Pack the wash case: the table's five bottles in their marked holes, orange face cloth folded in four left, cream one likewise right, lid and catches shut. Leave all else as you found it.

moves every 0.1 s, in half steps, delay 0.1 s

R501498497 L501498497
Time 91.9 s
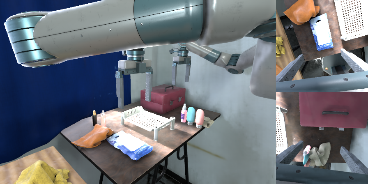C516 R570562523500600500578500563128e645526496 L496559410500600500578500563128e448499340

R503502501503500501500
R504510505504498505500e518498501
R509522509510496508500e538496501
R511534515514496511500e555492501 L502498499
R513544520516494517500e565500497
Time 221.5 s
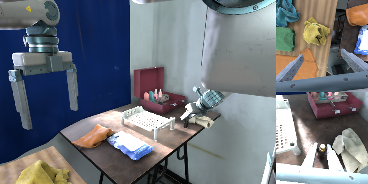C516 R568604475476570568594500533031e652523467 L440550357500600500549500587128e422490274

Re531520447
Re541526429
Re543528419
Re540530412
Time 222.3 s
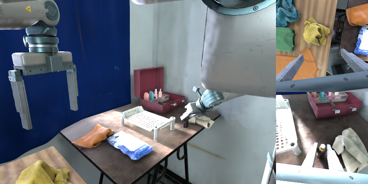C516 R567604475476570567594500533031e663531447 L440550357500600500549500587128e422490274

Re517536392
Re511536388
Re505538388
Re498538387
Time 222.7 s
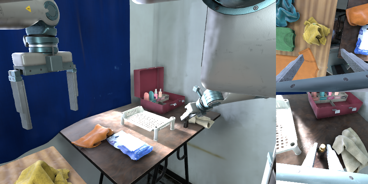C516 R568604475476570567594500533031e666536429 L440550357500600500549500587128e422490274

Re489538389
Re483538389
Re478538392
Re471536392
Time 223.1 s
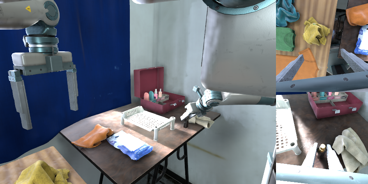C516 R568604475476570567594500533031e665542411 L440550357500600500549500587128e422490274

Re464536396
R501492502e468528418
R502482505
R501466517
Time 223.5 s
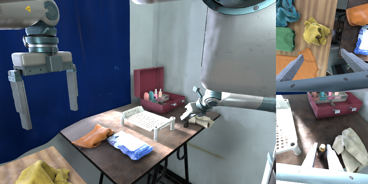C516 R568604475476570567594500533031e661548395 L440550356500600500549500587128e422490274

R498456529
R492448545
R483448556
R478450564
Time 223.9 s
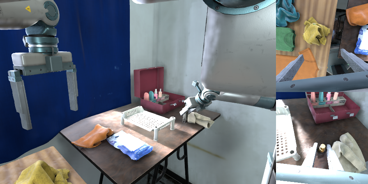C516 R567597480476570568594500533031e660548398 L440550356500600500549500587128e422490274

R475452571
R474452573
R473452571e475508601
R475452572e474502599
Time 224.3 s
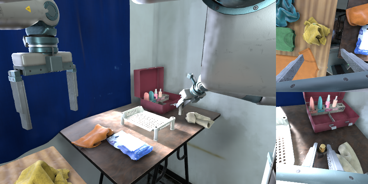C516 R563589492476570568594500533031e658550412 L440550357500600500549500587128e422490274

R478454573e475498597
R482458578e477492589
R486466581e479488584
R494472584e484482577
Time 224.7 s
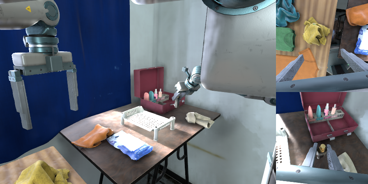C516 R559583504476570567594500533031e654550427 L440550357500600500549500587128e422490274

R503478584e491478568
R510482585e497474561
R516488585e500472553
R521492585e502472548
